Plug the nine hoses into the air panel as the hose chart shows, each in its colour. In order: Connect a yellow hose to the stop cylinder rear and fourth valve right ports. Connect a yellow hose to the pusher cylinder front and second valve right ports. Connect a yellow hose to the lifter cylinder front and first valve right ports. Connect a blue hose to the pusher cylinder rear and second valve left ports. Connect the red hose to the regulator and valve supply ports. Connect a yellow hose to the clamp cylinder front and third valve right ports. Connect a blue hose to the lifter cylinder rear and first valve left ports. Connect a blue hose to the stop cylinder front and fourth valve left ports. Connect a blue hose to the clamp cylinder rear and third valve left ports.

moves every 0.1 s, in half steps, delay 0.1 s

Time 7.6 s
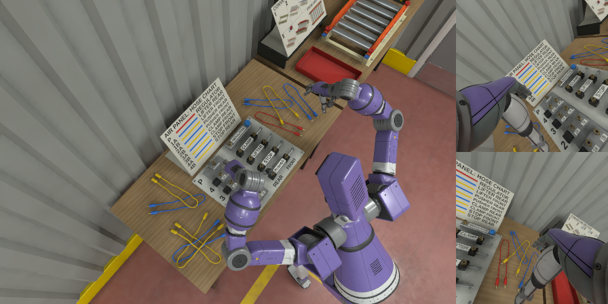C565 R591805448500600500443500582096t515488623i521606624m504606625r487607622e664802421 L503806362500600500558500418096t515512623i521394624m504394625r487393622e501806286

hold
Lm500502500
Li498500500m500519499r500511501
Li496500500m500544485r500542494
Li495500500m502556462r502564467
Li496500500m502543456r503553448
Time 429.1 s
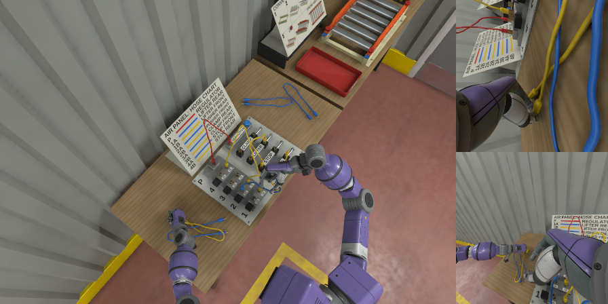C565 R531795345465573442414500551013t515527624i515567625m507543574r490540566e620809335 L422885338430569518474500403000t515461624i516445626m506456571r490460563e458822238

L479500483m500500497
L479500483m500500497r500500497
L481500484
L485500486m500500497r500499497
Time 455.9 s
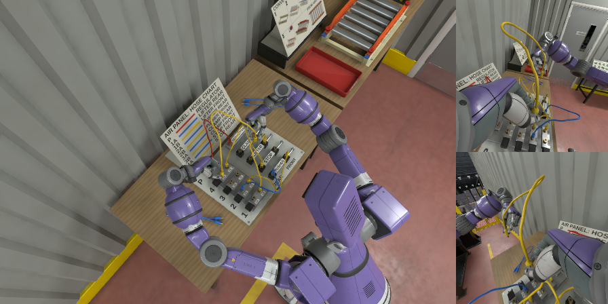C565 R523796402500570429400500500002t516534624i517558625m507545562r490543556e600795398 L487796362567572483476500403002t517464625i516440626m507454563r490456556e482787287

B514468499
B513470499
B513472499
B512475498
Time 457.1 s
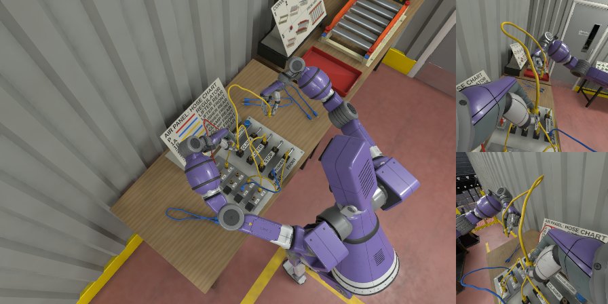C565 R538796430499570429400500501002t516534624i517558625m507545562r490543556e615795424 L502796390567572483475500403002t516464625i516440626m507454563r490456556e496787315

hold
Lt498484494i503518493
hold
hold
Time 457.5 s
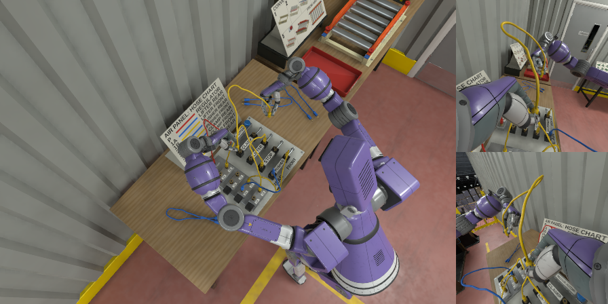C565 R538796429499570429400500501002t516534624i517558625m507545562r490543556e615795424 L502796390567572483475500403002t516464625i516440626m507454563r490456556e496787315

hold
hold
Lt502483494
hold
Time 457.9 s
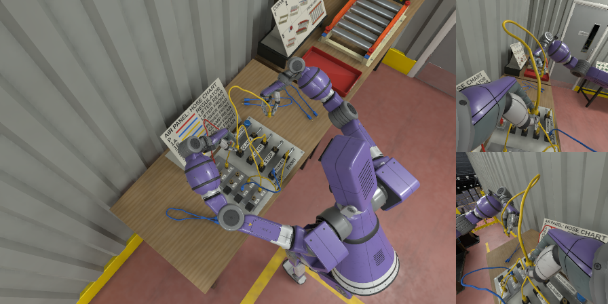C565 R538796429499570429400500501002t516534624i517558625m507545562r490543556e615795424 L502796390567572483475500403002t514465624i516441626m507454563r490456556e496787315

hold
R498510504500504500500 L500510500500496500500
R496524507500508500500 L500524500500490500500
R493544514499516502500 L499544497501482498500
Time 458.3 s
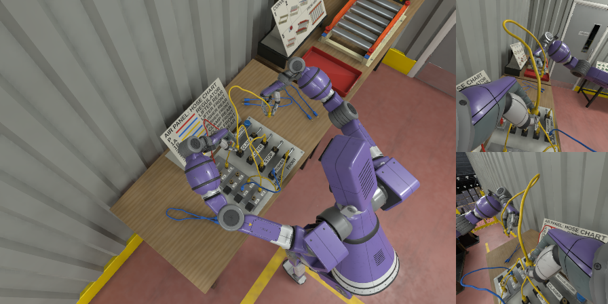C565 R538796429499570429400500502002t516534624i517558625m507545562r490543556e616795424 L502796390567572483476500403002t514465624i516441626m507454563r490456556e496787314

R489558522498522504500 L500558496499474497500
R487572527498528504500 L500572496499468497500t502481493i503519493
R487580527499530502500 L500580496499466497500t503478492i504522491
R486584529499532502500 L500584496499464497500t504475490i505526489e495530424
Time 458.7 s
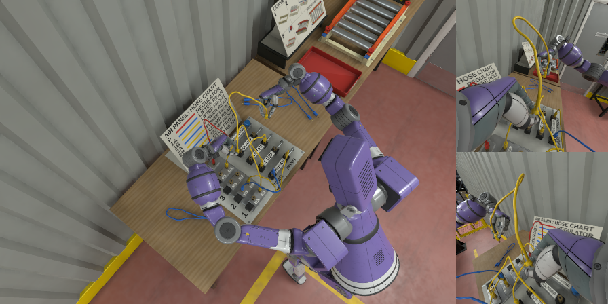C565 R536808434487570429401498516002t516534624i517558625m507545562r490543556e622805427 L502808390570572495492500400002t514465624i516441626m507454563r490456556e493794303

R484582528498530504500e538552503 L502582496501464498500t504472487i506529486e501524431
R485582526498530504500 L502582496501464498500t504469485i506532484e502524436
R487582527498532504500 L502584496499464497500t505466483i507534482e504524446
R487586527499532502500 L502586496500464496500e506520452
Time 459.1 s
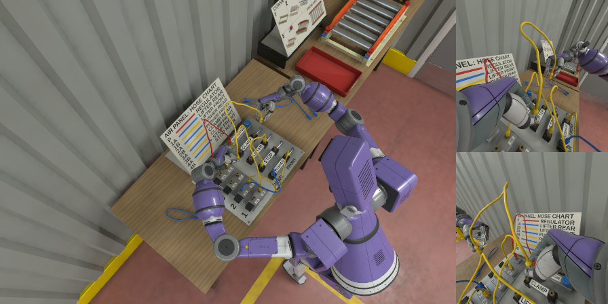C565 R532825440471569433407497538002t516534624i517558625m507545562r490543556e629817428 L503825390570571513518500402001t515464624i516441626m507454563r490456556e492800289

R485582526501530503500t503526489i503478491 L502582496501466498500
R487576522501526503500 L502576496501470498500
R491572518499520502500 L501570498499476497500
R494566513499514502500t504524489i503476489 L501566498501484498500t504473488i505528487r500500499
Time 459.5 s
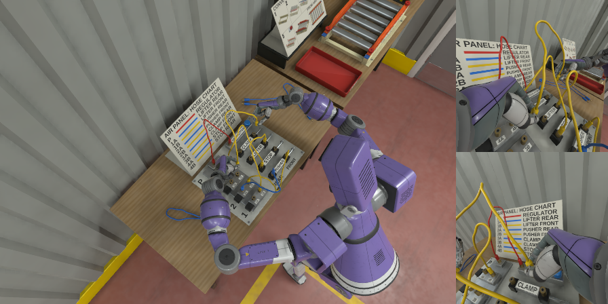C565 R528842445456568441418496557001t516535624i518559625m507545562r490543556e634826426 L503843390566569529542499409001t515464624i516441626m507454563r490456556e494804280

R495560506 L500560500500492500500t503481493i504521492m500500499
R499554502500504500500 L500554500t503484495i503517494
R500546500 L500546500
R500534500 L500534500i499518493
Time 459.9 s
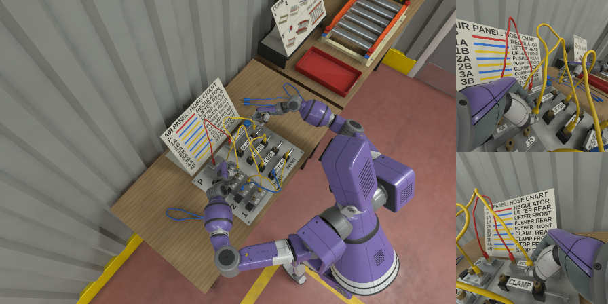C565 R527855447452567444422496562001t517536623i516559625m507545562r490543556e634832423 L503855390564569534548498412001t515464624i520440626m507454562r490456555e494808279

R498522499 L500520500
L500510500
hold
hold
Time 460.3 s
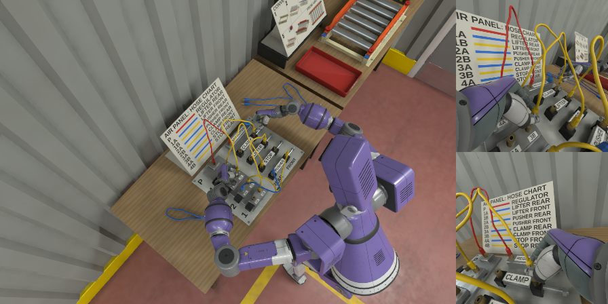C565 R527861447452567444422496562001t517536623i516559625m507545562r490543556e634835422 L503861390564569534548498412002t516465625i516440626m507454562r490456555e494810280

R502500501
hold
R500500500
Rt502523490
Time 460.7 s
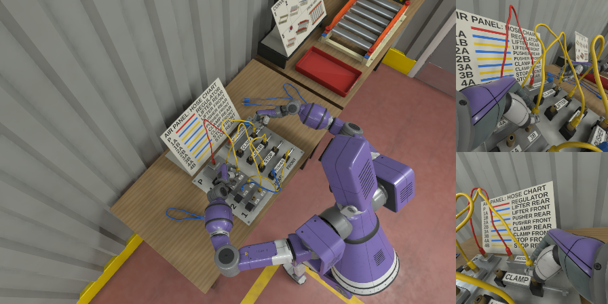C565 R527861447452567444422496562001t517536623i516559625m507545562r490543556e634835422 L503861390564569534548498412002t516465625i516440626m507454562r490456555e494810280

hold
hold
hold
hold
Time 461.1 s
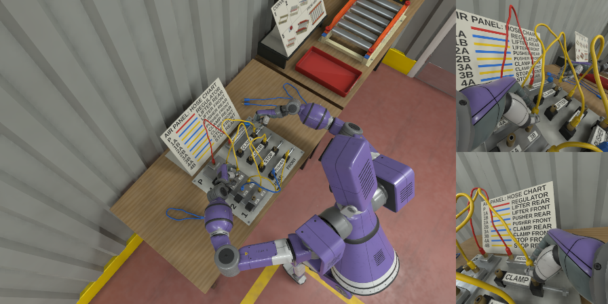C565 R527861447452567444422496562001t517536623i516559625m507545562r490543556e634835422 L503861390564569534548498412002t516465625i516440626m507454562r490456555e494810280

hold
Lt500483494m500500501r500500501
hold
hold
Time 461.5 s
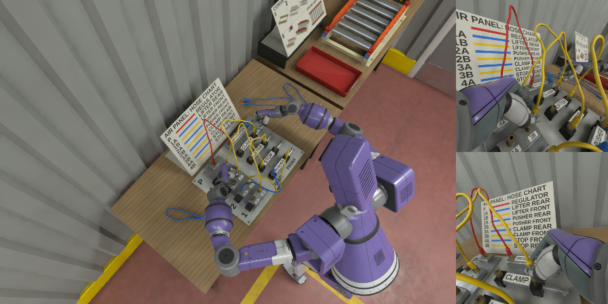C565 R527861447452567444422496562001t517536623i516559625m507545562r490543556e634835422 L503861390564569534548498412002t516465625i516440626m507454562r490456555e494810280

R500502500501500503500 L500502500502500501500
R500506500502500505500 L500506500505500503500
R503510499502500510500 L501510498510500503500
R504514497503500513500 L499514497512500504500
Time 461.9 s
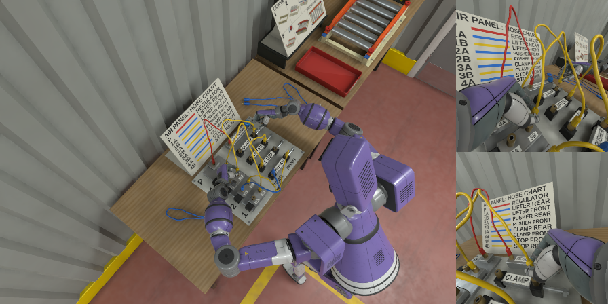C565 R527861447450567444422494562001t517536623i516559625m507545562r490543556e634836422 L503861390564569535548500412002t516465625i516440626m507454562r490456556e494811280

R503516499501500512500 L499516497512500504500
R500514500500500509500 L501514498
R500512500 L500512500504498502500
R500510500t501523490i505475488 L500510500
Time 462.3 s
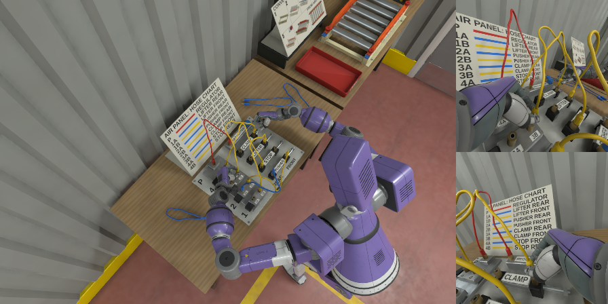C565 R527864447445563445423487562001t517536623i516559625m507545562r490543556e636840420 L503864389562567540548507413002t516464625i516440626m507454562r490456556e495814278

R500506500
R500504500 L500504500
R500504500
hold
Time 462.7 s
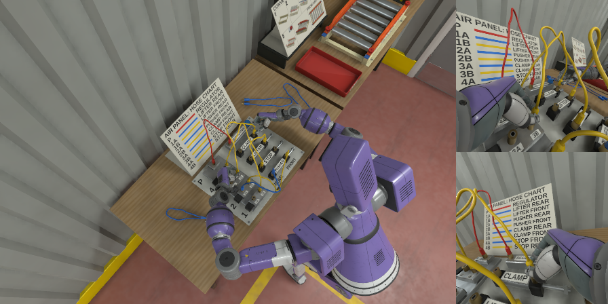C565 R527865447445563445423487562001t516535623i516559625m507545562r490543556e635841419 L503865389562567541549508413002t516465625i516440626m507454562r490456556e495815278

Lt500481492i504520492
Lt500477490i504523490
Lt500476490i504524489
R500504500t502526489i505473487 L499504502t499482493i500519492m500500499r500500499
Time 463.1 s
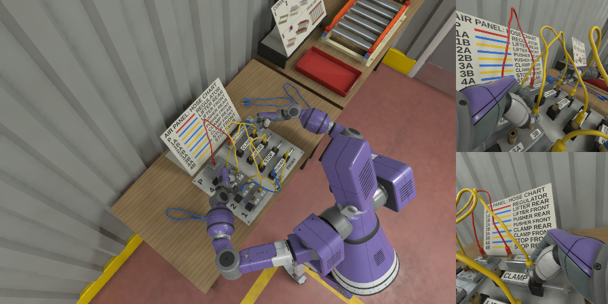C565 R527865447445563445423487562001t516535623i516559625m507545562r490543556e635841419 L503866389562567541549508413002t516464624i519440626m507454563r490456556e495815278

R500508500 L498506504t500480493i498522491
R499512502 L501510503t501477491i502525489
R499514502 L500512500t501475489i505527488m500500501
L500512500t501472488i506530486r500500501
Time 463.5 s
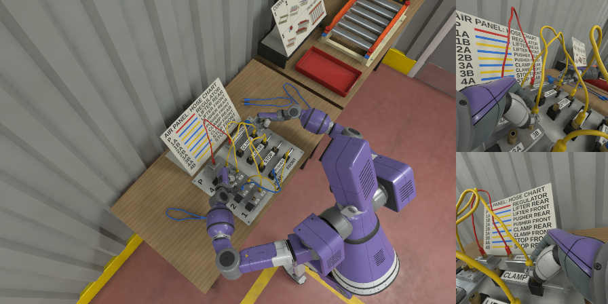C565 R527866447445563445423486562001t517535623i517558625m507545562r490543556e635841419 L503866390562567541549508413001t516464624i515440626m507454562r490456555e495815278

Lt501471487i505531485
hold
hold
hold
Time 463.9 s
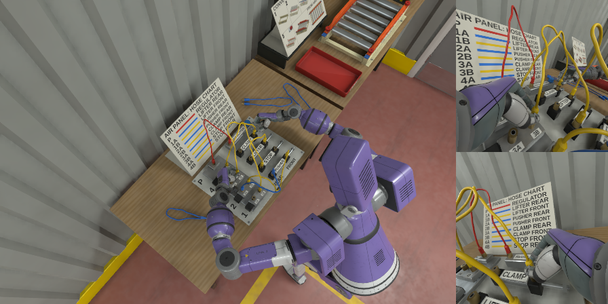C565 R527867447445563445423487562001t517535623i517558625m507545562r490543556e635841419 L503867390562567541549508413001t517463624i516440626m507454563r490456556e495816279

R498506499
hold
Rt500516494i502483493 Lt500482494i504519493
R498502499t500503499i500497499 L500502500t500497499i501503499
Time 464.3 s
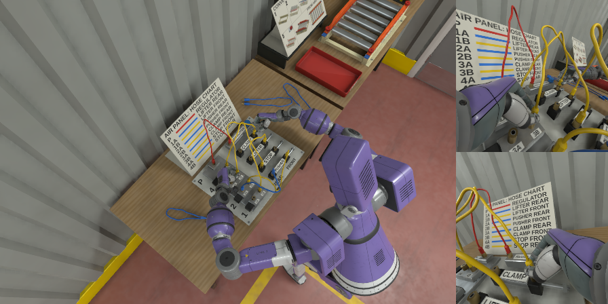C565 R527867447445563445423487562001t517535623i517558625m507545562r490543556e635841419 L503867390562567541549508413001t517464624i516440626m507454563r490456556e495816279

R498498499t500499500i500501500 L500498500t500501500i500499500
R500498500t500499500i500501500 L500496500t500501500i498499500
R500496500t500498500i500502500 L500496500t500502500i499499500
R500496500t500498500i500502500 L500496500t500502500i499498500
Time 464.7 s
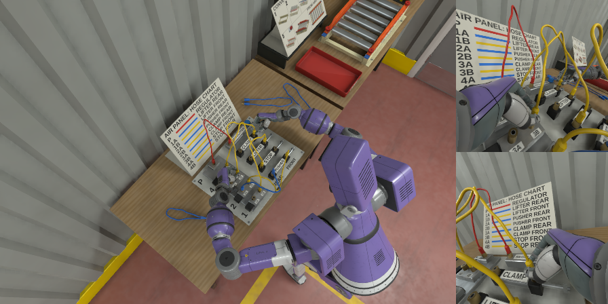C565 R527866447445563445423487562004t517533624i516561625m507545562r490543556e635841419 L503867390562567541549508413004t517466624i516438626m507454563r490456556e495815278

R500492500499500497500t500497500i500503500 L500490500498500499500t499506500i499496499m500501503r500501503
R498484499495500493500i500502500m500500501r500500501 L502482501496500496500t499505500m500501504r500503506e496480504
R497476501490500488500t499498500m500499506r500499505 L501476503492500494500i500499499m499502507r500503507
R497474501487500487500i499501500m499499508 L501474503491500496500t499501500m499501503r500502506
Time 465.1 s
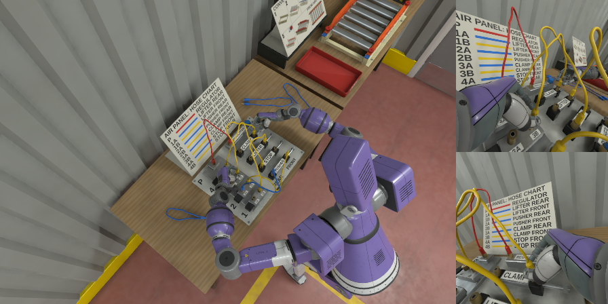C565 R527865447446563444423490562009t517530624i516563625m507545562r490543556e635840420 L503865390562567540549506413010t516470625i515435626m507455565r490458559e495813279

R498478499488500488500m499499508r500499505 L501478503491500496500i500501500m500502505r500501504
R498488499t499499501r500499505 Lm500501504r500500503
R500496500m500499503r500499505
Rm500500502 L500500500
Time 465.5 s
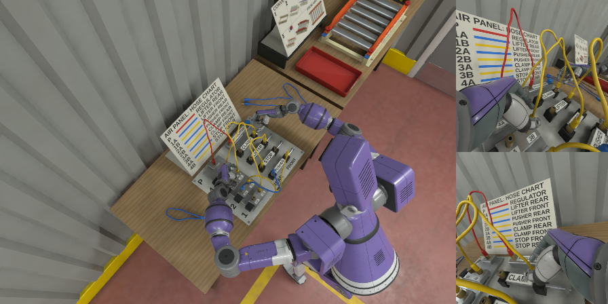C565 R527860447451563439422500563010t516529624i515565625m506543571r490541562e633835422 L503860390565567536549500413010t516471625i515435625m507458571r490460565e494810280

Rm500500502 Lm500499502
Rt500505500i500495500m500501502 Lt499495500i500504500
Rt500506500 Li501505500
Rt500506500i501495500 Lt500495500i501505500
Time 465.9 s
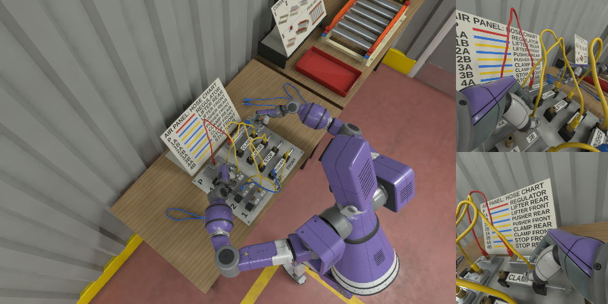C565 R527860447451563439422500563007t515531625i515563626m506543574r490540566e633835422 L503860390565567536549500413008t515469625i515436626m507457574r490460566e494810280

Rt500506500i501494500 Lt500495500i500505500
Rt500505500i501495500 Lt500495500i500505500
Rt499505500i500494500 Lt500495500i500505500
Rt499506500i500494500 Lt500495500i501506500
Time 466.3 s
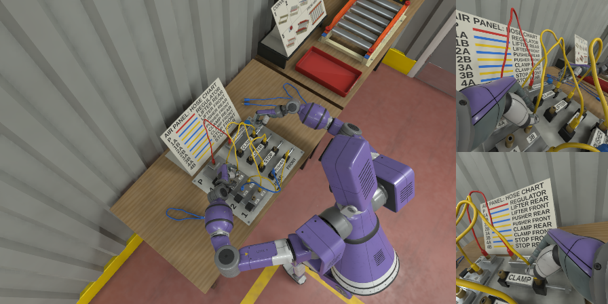C565 R527860447451563439422500563000t515537625i516557626m506544574r490541566e633835422 L503860390564567536549500413000t515463625i516442626m507457574r490460566e494810280

Rt500507499i501493499 Lt500495500i501506500
Rt500509499i501493498 Lt500493500i501507499
Rt500509498i501494498 Lt500491499i501508498
Rt501518494i503483494m500500498r500500498 Lt500491498i501506498
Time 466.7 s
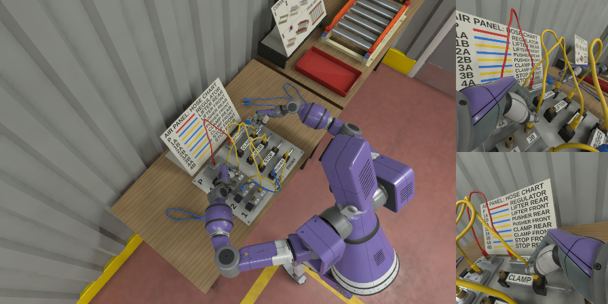C565 R527860447451563440422500563000t515538626i516556627m506544574r490541566e633835422 L503860390564567536549500413000t515462626i516445627m507457574r490460566e494810280

Rt502527488i505472488m500500497r500500497 Lt501482493i503518493m500500498r500500498
Rt503532484i506467483 Lt503473488i505529488m500500497r500500497
Rm500500497r500500497 Lt504467484i507534483m500500497
Ri506468484m500500497r500500497 Lm500500497r500500497
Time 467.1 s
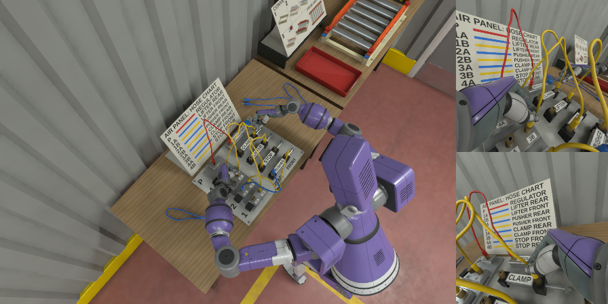C565 R527860447451563439422500563000t516539626i517554626m506544571r490541563e633835422 L503860390564567536549500413000t515462626i516446626m507457572r490460564e494810280

Rm500500497 Lm500500497r500500497
Rm500500497r500500497 Lm500500497
R500504500m500500497 L500506500m500500497r500500497
R500506500m500500497r500501497 L500508500m500500497
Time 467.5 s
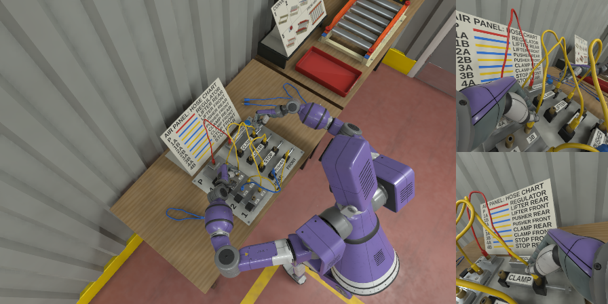C565 R527860447451563439422500563000t515538626i516554626m506544568r490541560e633835422 L503860390564567536549500413000t515462626i516446626m507457568r490460561e494810280

R500512500m500500497 L500512500m500500497r500499497
R499516502m500500497r500501498 L498518499m500500497
R501520503m500501498r500501498 L498522499r500499498
R500526504m500501498 L496526498m500499498r500499498
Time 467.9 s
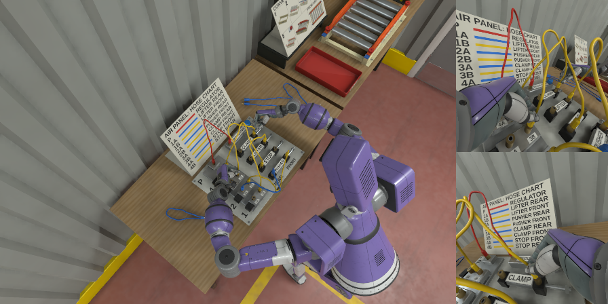C565 R527861447451563439422499563000t515538626i516553626m506544564r490542557e633836422 L503861390564567537549501413000t515462626i516446626m507457565r490459557e494810280

R502530505r499501499 L496528498
R502532505 L496532498r500499499
R502536505 L498536499m500499499
R501538503 L499532502
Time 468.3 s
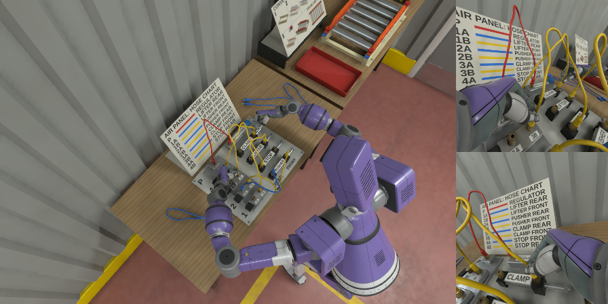C565 R527862447450562439422499563000t516538626i516553626m506545562r489543556e632836421 L502863390565567537549501413000t515462626i516446626m507456563r490458556e494812280

hold
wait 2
Rt503532486i506472486m500500501 L500528500t503468485i506530485m500500501
R500526500t501518492i503485493m500499504r501499504 L500526500t501482492i503517493m500501504r500501503
R500520500t500499498i499507500m500499506r501497507 L500522500t500501497i500497498m500500507r500501505
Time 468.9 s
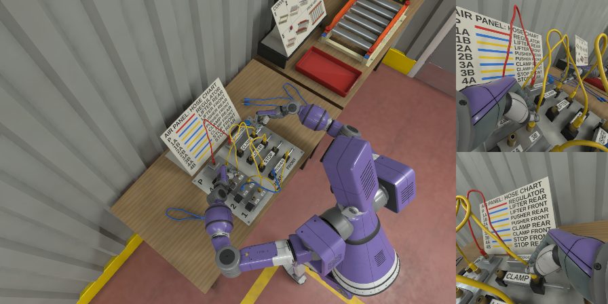C565 R527863448450562439422499563000t516538626i517553626m506545563r489543556e631837421 L502863390565566538549501413000t516462626i517446626m507455563r490457556e494812280

R500516500499500497500t499489499i498514500m500498508r501499506e504498504 L501516498497500501500t499510499i498487499m500501510r500504508
R499508502t497488499i496514499m500499508r500499506 L501508498t498511499i496486499m500501508r500502507
R501498503t497487500i497514499m500500503r500500505 L499496502t495514500i497486499r500501506
R503482504i498505499m500500502 L496484500501500498500t497508500i499495500r500499503
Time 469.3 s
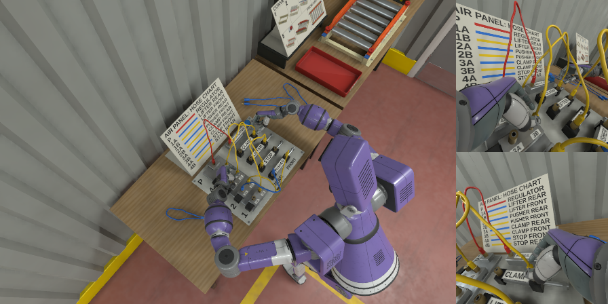C565 R527864448451562439422500563010t515528624i515565625m506543572r490541563e632836421 L502864390565567537549500413010t516471624i515435625m507456573r490461564e494812280

R511478510t500499500i500501500m500500502 L488478492t499501500i500500501
R517470520t500502500i500498500m500500502 L477472484i500502501
R525464526 L471464477
R539448526i500498500 L471448468
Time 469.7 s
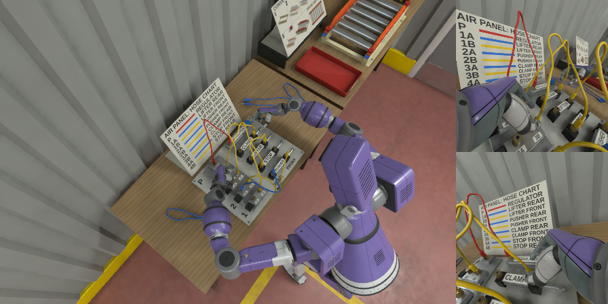C565 R530859450451562439422500563015t515526624i515568625m506543574r490540566e634834422 L499859387565566537549500413015t514474624i515432626m507457574r490460566e495811278

R547436519 L476434459
R552420512 L482420451
R555410505500498500500 L486410446
R550404502504494497500 L492406454497504505500
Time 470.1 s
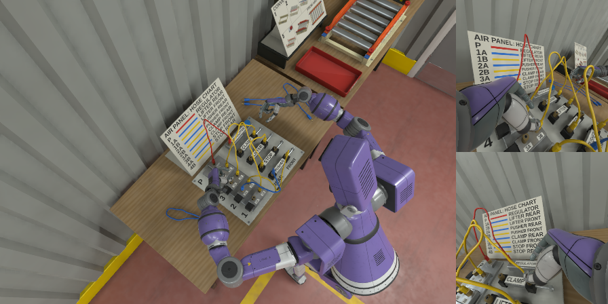C565 R540844454451562439422500563013t515527624i515567625m506543574r490540566e641829426 L494844378565566537550500413014t515474624i515433626m507457574r490460566e496806270

R539406502508490493500e518444518 L497406470496510509500e506470483
R526404502514484489500e496432518 L502402487492516516500
R515402501518480486500e474426516 L504400502490522520500
R507402499522476486500 L508404511488524523500
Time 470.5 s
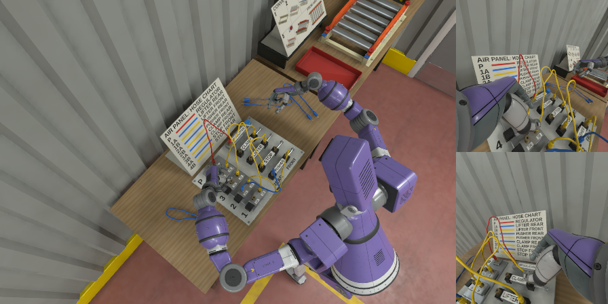C565 R548824454459570441417499556013t515527624i515567625m506543574r490540566e646818429 L493824373561573530543501410014t515474624i515433626m507457574r490460566e498800265

R505402498525474486500 L511404514489526526500
R505406498527474486500 L512408517490526529500
R508420497529476487500 L514420518491526527500
R510436498530476488500 L516436521495526529500e495460555
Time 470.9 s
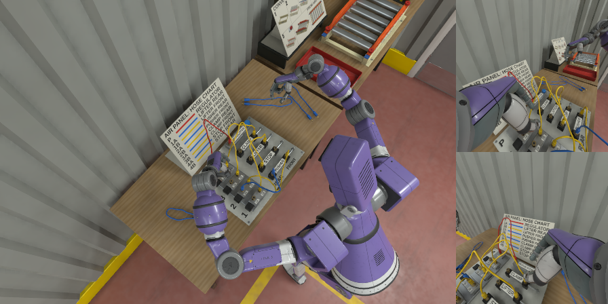C565 R550804454477583449408499540013t515527624i515567625m506543574r490540566e637802431 L495804375550586513525501403014t515474624i515433626m507457574r490460566e494794277

R514456498529476490500 L519454525497526530500e498460553
R517468497529474492500 L520470528497526530500
R519480498529474492500 L523480529497526530500
R519482498529474494500 L523484529499526529500
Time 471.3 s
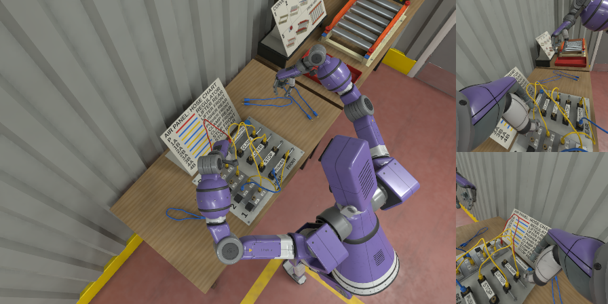C565 R554796454491593465403499522013t515527624i515567625m506543574r490540566e631791429 L498796380532595503506501400014t515474624i515433626m507457574r490460566e494786288

R521486497531476495500 L524486528501526530500
R524486496530476497500 L524486528502526528500
R523486498530476499500 L524486528504526529500
R521486497530474499500 L524486528506526529500
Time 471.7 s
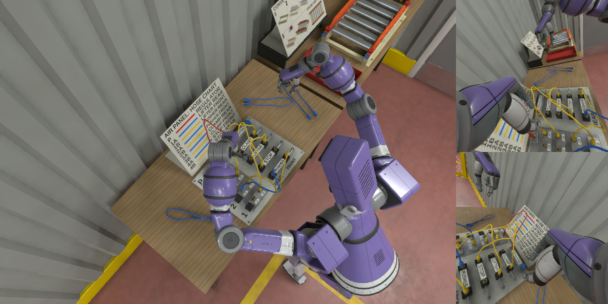C565 R559793454498599486400499504013t515527624i515567625m506543574r490540566e633788429 L502793385512599499487501401014t515474624i515433626m507457574r490460566e494782297

R522486495529474501500e523490503 L522486527506524528500
R522486495530474503500 L525486526508526529500
R524486496530476503500 L525488526508526529500
R523490498529476505500 L523488525509526527500
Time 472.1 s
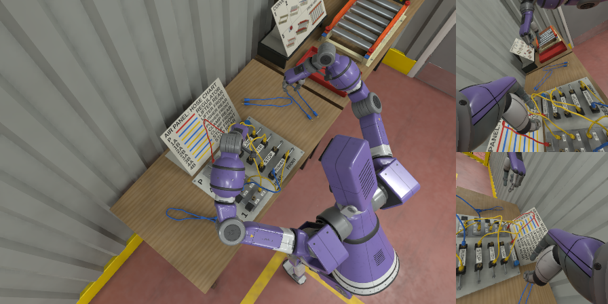C565 R563790455497600507401499486013t515527624i515567625m506543574r490540566e638786429 L507790391491599504468501405014t515474624i515433626m507457574r490460566e496778303

R524486496528476507500 L521486526512526526500
R524488496528476507500 L522488524514524525500
R526486497529474510500 L523488525514526525500
R526488497526474511500 L522488524514526525500e504494506
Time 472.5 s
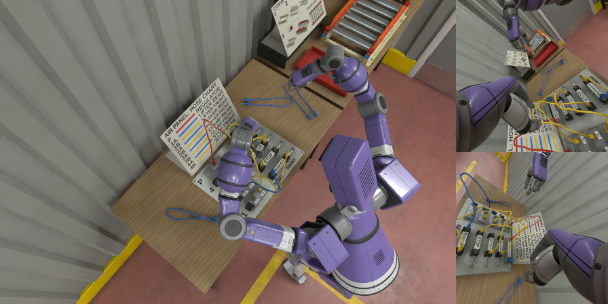C565 R568787455490596528405499468013t515527624i515567625m506543574r490540566e644788430 L511787397474595516451501413014t515474624i515433626m507457574r490460566e497777307

R528488498526474511500 L522488524516526526500e503494504
R527490500527476513500 L522488524518524522500
R527488500526476515500 L522488522519526520500
R527490500526474515500 L520490523521526521500
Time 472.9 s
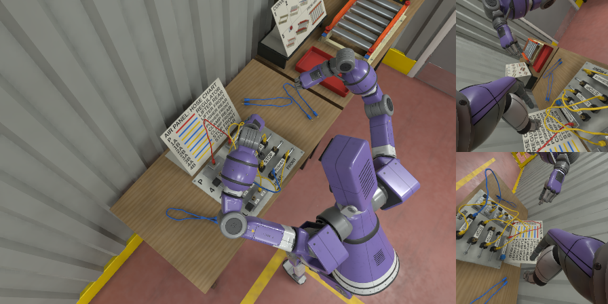C565 R573784455475587543413499451013t515527624i515567625m506543574r490540566e652791430 L515784403463587533435501424014t515474624i515433626m507457574r490460566e497776308

R525488499523476516500 L520490523521526521500
R525490499522478515500 L518490522520524519500
R522492500520480514500 L515490519517520515500
R517494502514484512500 L511494514513516511500
